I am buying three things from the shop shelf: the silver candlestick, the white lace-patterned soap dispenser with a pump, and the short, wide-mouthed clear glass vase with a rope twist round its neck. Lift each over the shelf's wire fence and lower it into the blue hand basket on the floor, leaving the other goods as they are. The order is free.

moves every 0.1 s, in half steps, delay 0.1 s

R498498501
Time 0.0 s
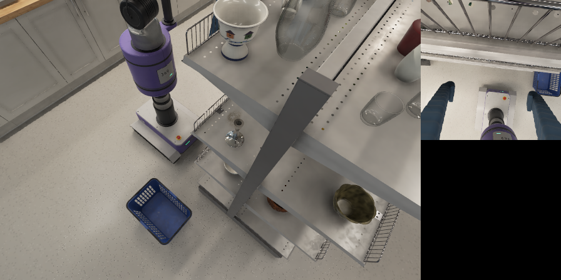C562 R526649458500600500436500423190e432517503

R498496501
hold
Re498510501
Re497518502
Re495522503
R500494500e495524503
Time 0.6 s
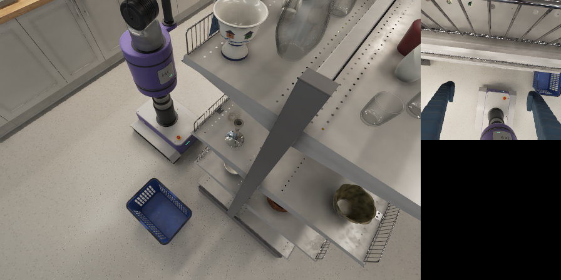C562 R526650458500600500436500423190e431519504

R500494500e497528502
Re497532502
Re497534502
Re497538502
Re498540501
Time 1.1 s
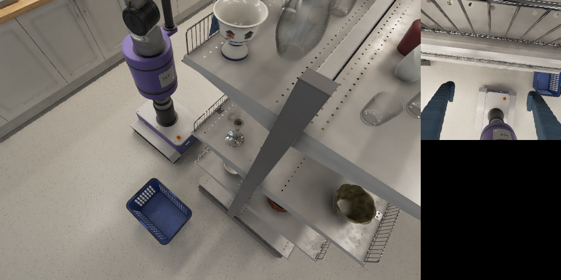C562 R526649458500600500436500423190e430527504

Re498540501
Re498540501
Re500540500
Re500540500
Re502540499
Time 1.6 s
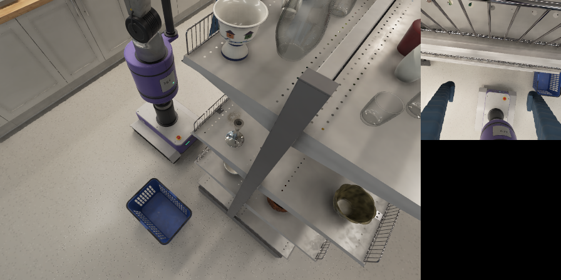C562 R526649458500600500436500423190e429538505

Re502540499
Re503540498
Re503540498
Re505540497
R498498501e505540497
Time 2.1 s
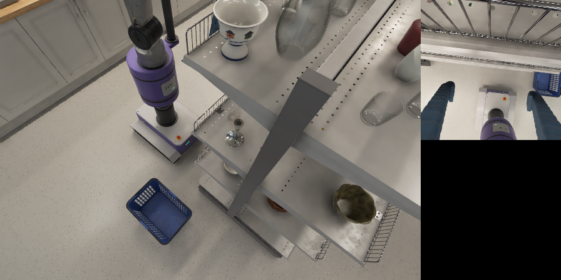C562 R526649458500600500436500423190e428549505

Re508542497
Re508536497
Re508526497
Re505518497
R500500500
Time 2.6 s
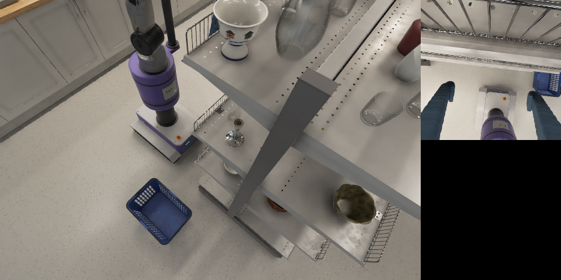C562 R526649458500600500436500423190e429558504

Re503508498
hold
hold
hold
hold
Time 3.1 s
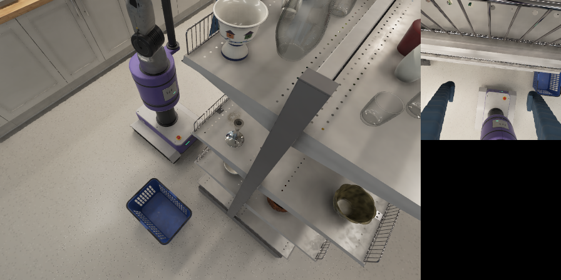C562 R526649458500600500436500423190e430560504

R506502498497500492500
R514508493492498484500
R522512486487496473500
R533516481482496466500
R537516476480496463500
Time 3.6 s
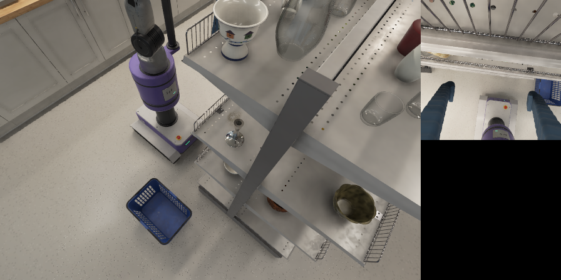C562 R530652457510599495438503422190e422560508

R542516472479496461500
R542516470479496461500
R542514470479498461500
R542512470479500461500
R541510471480500463496
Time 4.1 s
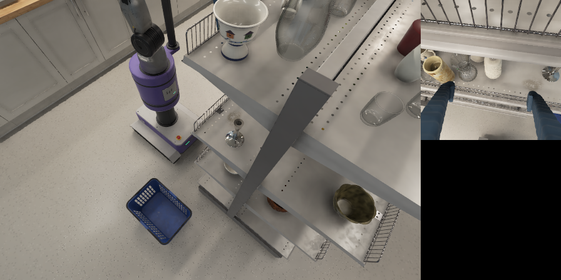C562 R541658449542589480442509419190e400561519

R541508471482502466500
R541508471484504465487
R541506471485504467500
R536502471486504468487
R537502473489506469500
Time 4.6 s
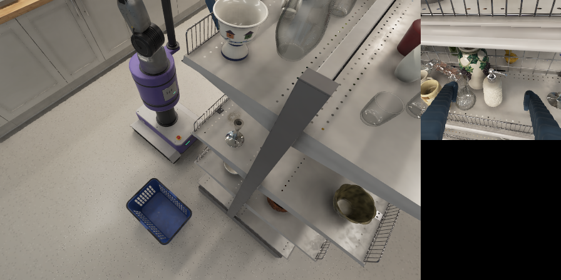C562 R552661441566568467444514418175e390563524

R532502472492508469493
R523500473492506474500
R517500479494504480500
hold
R501496497
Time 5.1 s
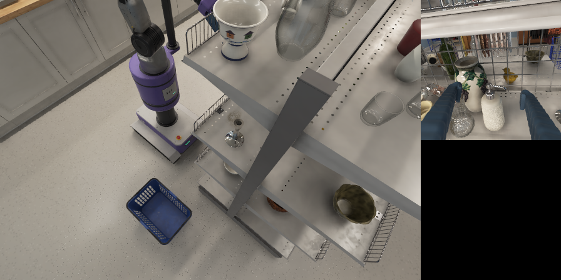C562 R560662434578548459444522420155e393562523

hold
R500498500
R501500497499500498460
R501502487493498497460
R504504478488496496460
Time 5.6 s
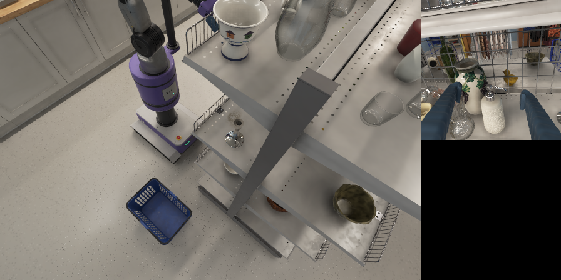C562 R561662434578546458444522420155e394562523

R509508484487492494469
R513510498487488492500
R512510504489484495500
R511514502493484497500
R507516500496484501500
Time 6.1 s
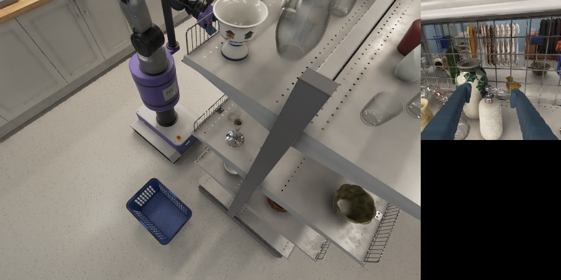C562 R563665432584538462453516413106e402561521

R503518498499484503500
R502518499502484506500
R498524501503484508500
R498528501505484511500
R501528497504486514500
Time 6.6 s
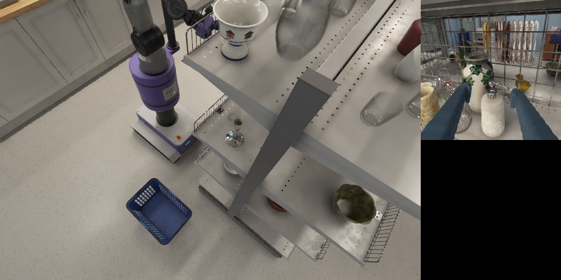C562 R564671432588540475467514407106e411560516

R501530494502486518500
R503532493500484522500
R511536491499484524500
R518538488495484525500
R529540486489486524500
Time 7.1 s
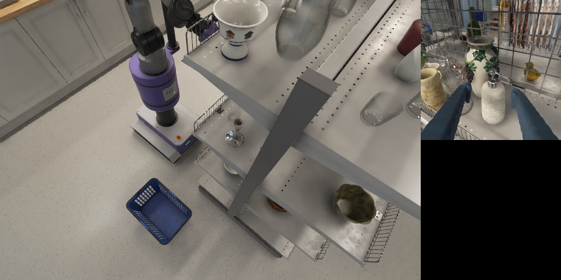C562 R565681430582556489479512403106e419559508

R539540486486488522500
R541532492488492515500
R536524496493496507500
R525514498
R521510498
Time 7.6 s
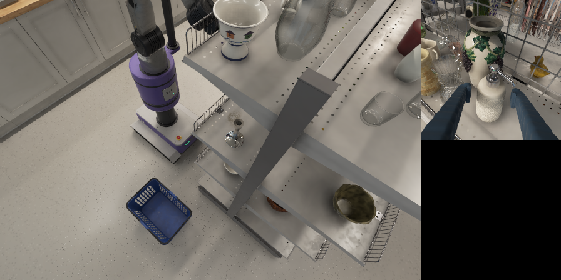C562 R575691427573568491488500401106e431561498

R515506497501502497500
R512504497501502497460
R506500498501500497460
R501496502502500499460
R498496501500500500460
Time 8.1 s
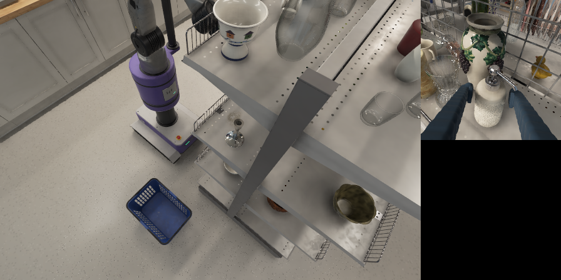C562 R579694426573567490487500401085e434561495

R498496501500500500490
R498496501500500500490
R498494501499500498490
R491484501
R484470501
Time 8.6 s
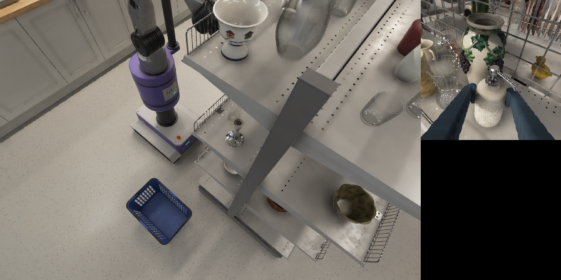C562 R579694427574567490487500401077e434561496

R473452503500498500500
R466436503501498497500
R452424501498496494500
R441416498496494493500
R428418497497492495500
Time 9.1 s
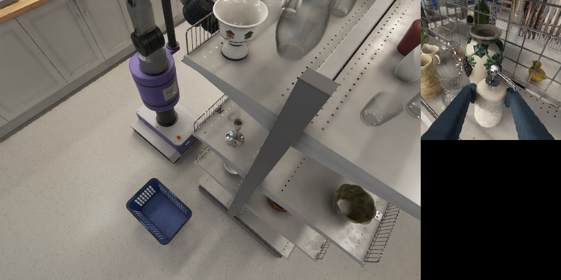C562 R571682427575566492489501401077e425560502

R420422498498490497500
R411430504499488498500
R406436507498486501500
R400452509498484504500
R393468509499482506500
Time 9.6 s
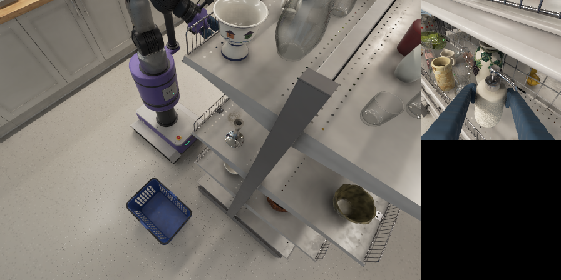C562 R549663427578563500500500400077e415560514

R393484506501480504500
R392500504500478507500
R393520502500478507500
R391532503500480507500
R400544497501486504500
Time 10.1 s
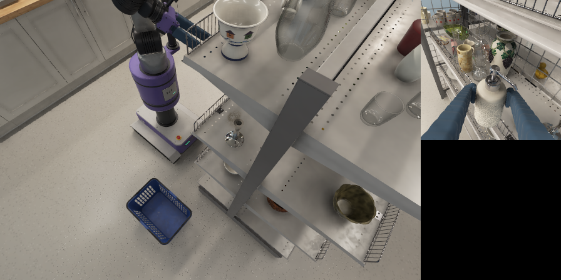C562 R520662429574566514519500402077e417560514

R416548493499488506500
R441540491
R463524488
R482508495499498503500
hold
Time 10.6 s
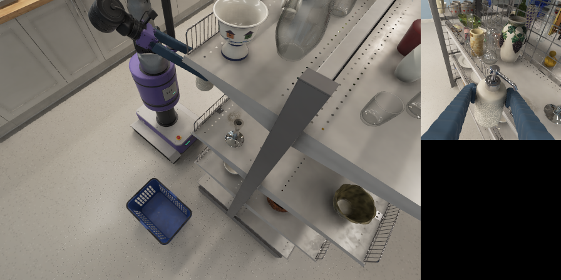C562 R501674427571567520526501404077e418560505

hold
hold
hold
hold
R497492499
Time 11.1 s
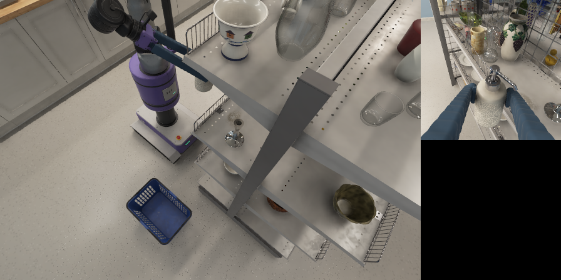C562 R500674426571568520527501404077e418560504

hold
R498492501
hold
hold
hold
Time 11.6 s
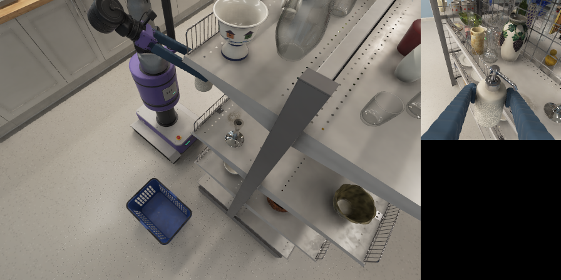C562 R500674426571568520527501404077e418560504

R486504493500498500500
R470520487
R448544477
R434566469
R426586458501502502500
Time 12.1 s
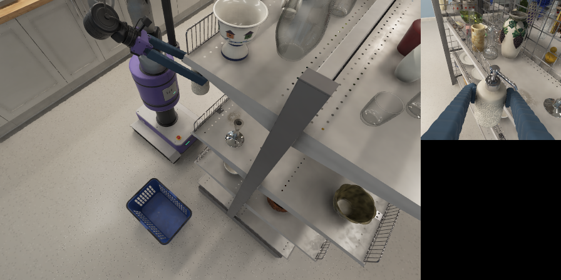C562 R494680424571567521528500404077e418560498

R425600449501504504500
R425604444501506504500
R425604444499508506500
R432608442499512506500
R442612442499514506500
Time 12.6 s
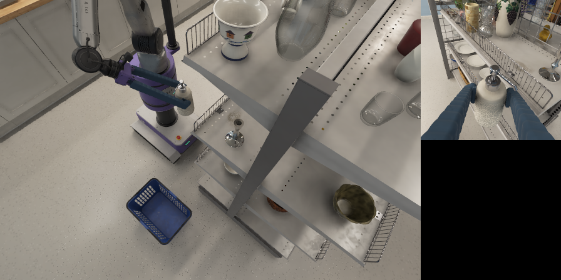C562 R474707410574565517523500403077e411565471

R452614438501514504500
R458612437501514504500
R461610430499516506500
R461610427499518506500
R463610426501520504500
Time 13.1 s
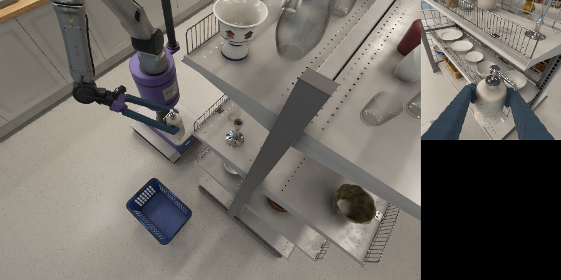C562 R462739393575566508510500400077e398578442

R468610423499520503500
R472612425499522503500
R474616428501522504500
R476614427501522504500
R476612425501522504500
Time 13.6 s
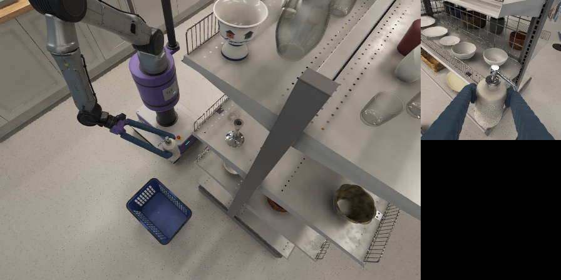C562 R454771372575566494492501400077e386600415

R476612425499524503500
R476610425499524503500
R476610425499524503500
R477610422501526504500
R480610422501526504500
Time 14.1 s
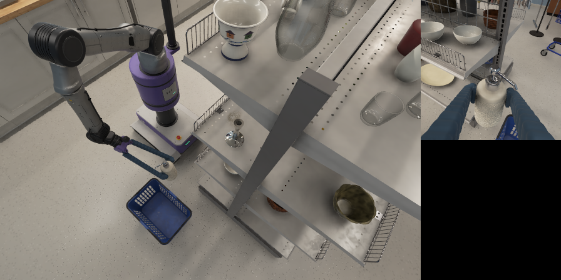C562 R448803352572566480472501404077e379627395

R482610426499526503500
R481612424499528503500
R479614425501528502500
R480616430501528502500
R479616432499530503500
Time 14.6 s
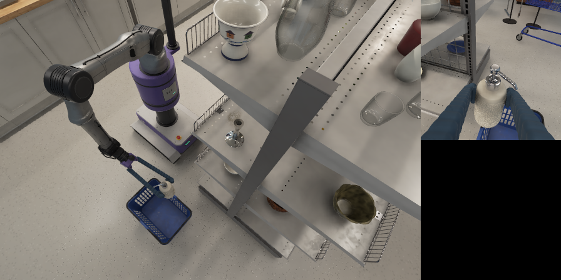C562 R442835331565567464451501413077e377657381

R480614434499532503500
R481616436499530503500
R484618436501530502500
R485618441501532502500
R491618443501532504500
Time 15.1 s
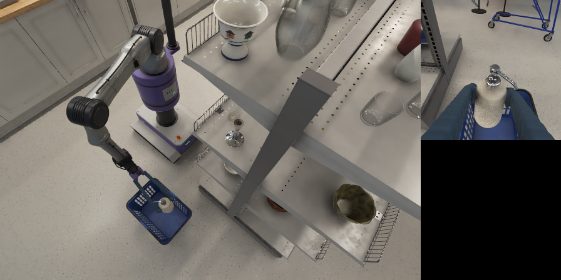C562 R437869313554567448430501429077e381690372

R495622446501530504500
R497626449501530502500
R495628453501528502500
R501624454499526503500
R504614456498522501500
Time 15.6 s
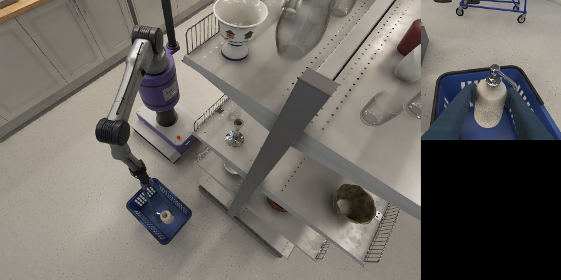C562 R435905299538568437414501449077e395725371

R509596463498518501500
R511574473497512499500
R508552483498508501500
R506538491
R505524497500502500500
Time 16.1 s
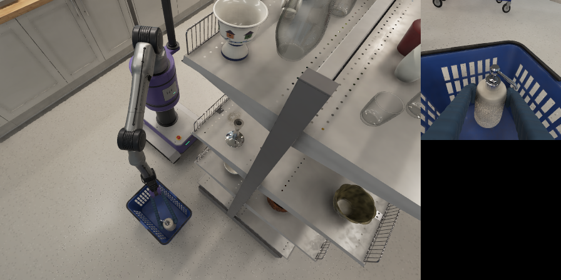C562 R436932291529567432408500461077e406753377

R503514498
R500508500
R499504498
R498500501
hold
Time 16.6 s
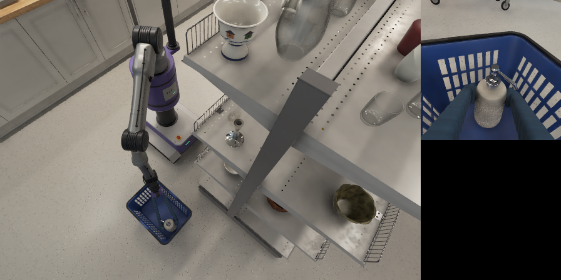C562 R436937290529567432408500461077e407759379

R500498500
hold
R499500498500500500540
R499500498500500500540
R500498500500500500540
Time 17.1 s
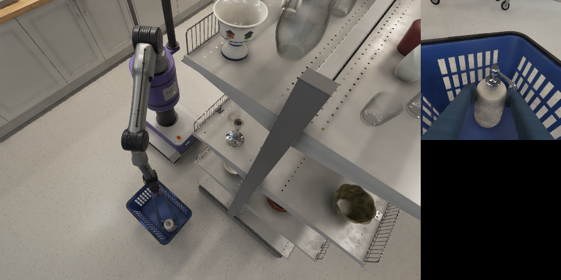C562 R436938290529567432408500461082e407760379

R501496502500500500519
R501496504
R498486511
R493472522
R488456532502500499500
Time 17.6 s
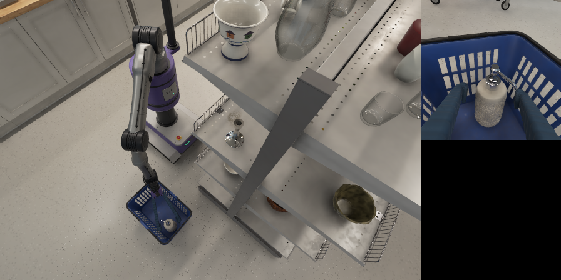C562 R436937291529567432408500461125e407759379

R485444539504502495500
R483434540509506492500
R482428541512506489500
R482424538514506488500
R488422539514504488500
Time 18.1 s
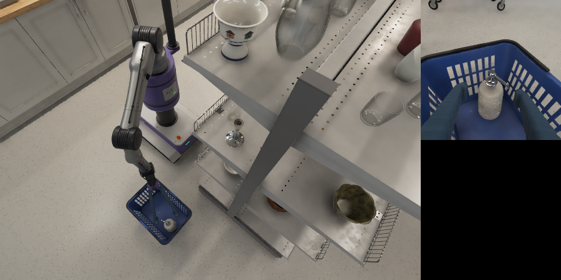C562 R431923301529569434406506466125e401741373

R497412538514500488500
R502400542517496489500
R504388550516490492500
R510382555516484494500
R514392558515480497500
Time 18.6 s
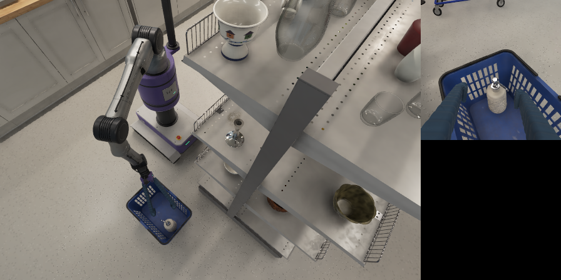C562 R430898313534574442407517468125e393712369

R517406554512480499500
R518432541509482499500
R516454528506486498500
R509476513
hold
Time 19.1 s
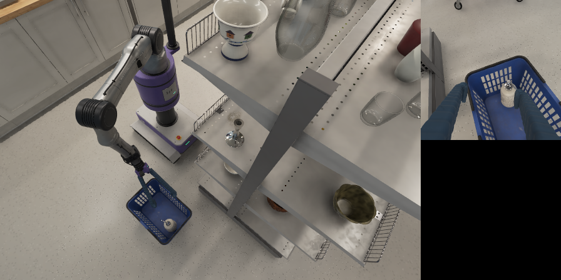C562 R434877325541578453412520457125e390686371

R501496502
hold
R500496500
hold
R502490503500498500500
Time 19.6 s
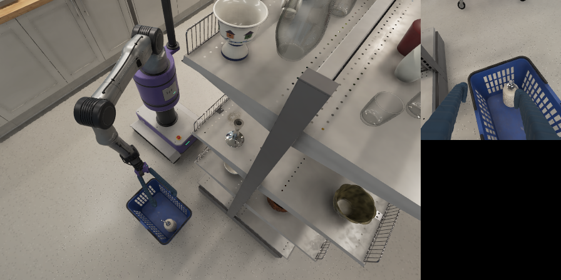C562 R434876326542579454413521456125e389685371

R504476514500494500500
R511454527503488501500
R518428541504482502500
R526406557504474502500
R536394572504468502500
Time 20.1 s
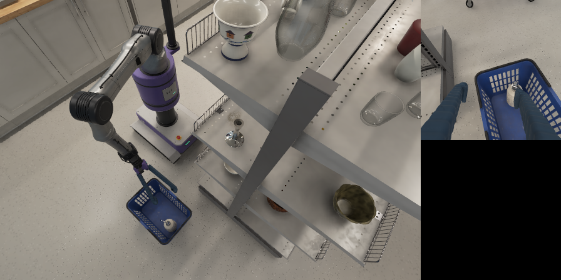C562 R436867331544579458416520449125e389675373

R540386579504466502496
R540382582504464502500
R537382584504464499494
R538384585504464499500
R540384586504466499496
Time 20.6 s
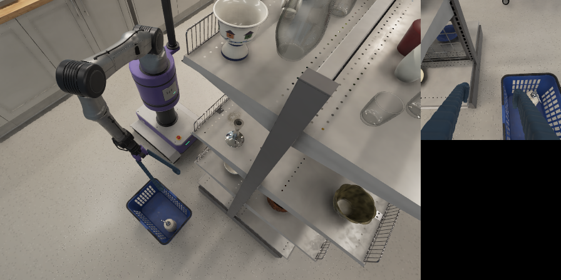C562 R446838351551582473433518427117e392643382

R546384587503468498500
R548384586503468498496
R543386582503470498500
R539388580504472499497
R537392581504472499500
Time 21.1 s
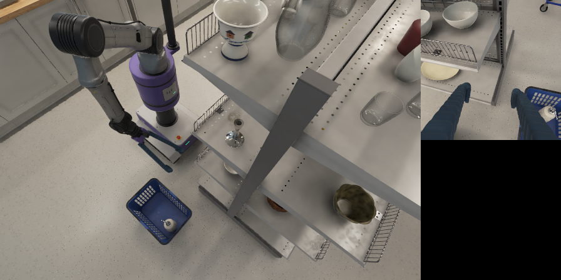C562 R457808374555583487455517412109e401612400

R538396583504474499496
R539396580503476501500
R540394579503476501496
R544398581503476501500
R545402583501476502496
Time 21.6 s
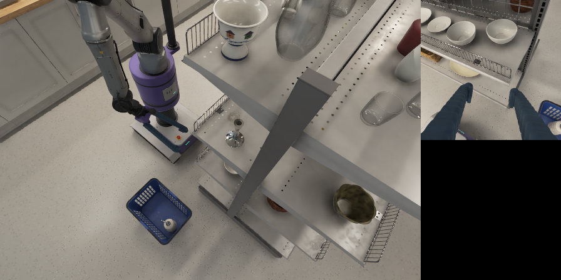C562 R467780395553585499474516405098e412586427

R547404584499476503500
R544408584498478501496
R542408578499480498500
R544402569499480498500
R547400567499478498500
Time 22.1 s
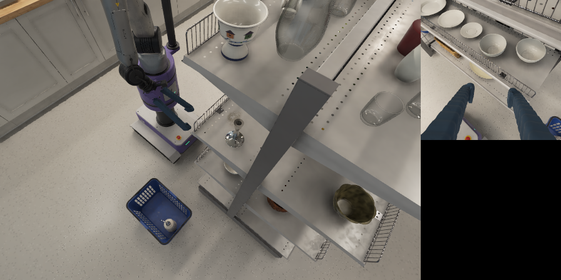C562 R478755417550587506491511401090e422568462

R551400569497478499500
R551400569496480498500
R558396569497480495503
R563394569496480493503
R568394570496482493497
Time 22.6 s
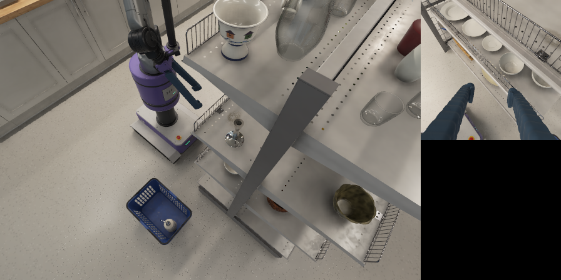C562 R492729435546588509509505401091e421560500

R573392569496484491500
R583394563496486486500
R591394554497488485500
R599396544499492481500
R607404535501498480500
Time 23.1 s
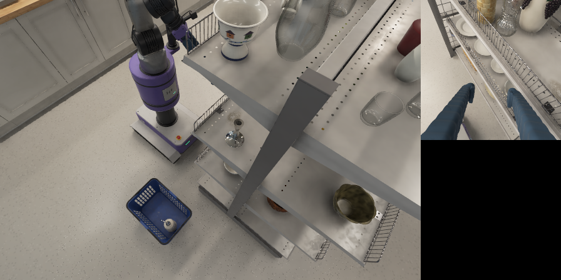C562 R513701452549587507521496402088e408561524

R616416526504502478500
R620430521507506478500
R617452513510510479500
R606468511509512482500
R578482506509510484500
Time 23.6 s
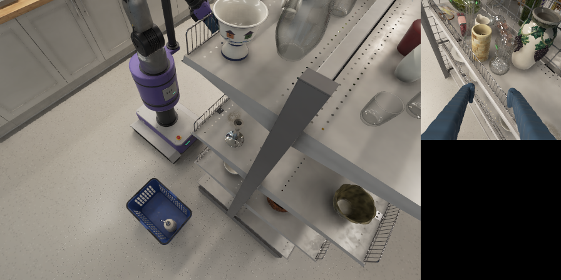C562 R543682458560580506516495401088e406560521

R548490504507506488500
R523492502
R508494502
hold
hold
